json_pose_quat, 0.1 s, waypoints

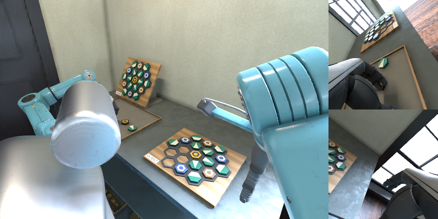R 481 -297 296, 0 0 -100, 100 0 0, 96, tips 15 -12 123, 21 106 124, 4 106 125. L 432 503 68, 0 -1 -100, -61 79 -1, 46, tips 15 -16 124, 21 -77 125, 4 -77 125. Base. Camera 199 -374 550, 51 73 -46, 83 -56 3
{"right": {"position": [0.481, -0.297, 0.296], "rotation": [0.000, 0.707, 0.707, 0.000], "gripper": 0.096, "thumb": [0.015, -0.012, 0.123], "index": [0.021, 0.106, 0.124], "middle": [0.004, 0.106, 0.125]}, "left": {"position": [0.432, 0.503, 0.068], "rotation": [0.000, 0.324, -0.946, 0.005], "gripper": 0.046, "thumb": [0.015, -0.016, 0.124], "index": [0.021, -0.077, 0.125], "middle": [0.004, -0.077, 0.125]}, "base": [0.000, 0.000, 0.000]}

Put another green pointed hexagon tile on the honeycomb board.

{"right": {"position": [0.482, -0.297, 0.296]}, "left": {"position": [0.408, 0.576, 0.066], "rotation": [0.001, 0.319, -0.948, 0.002], "middle": [0.004, -0.078, 0.125]}}
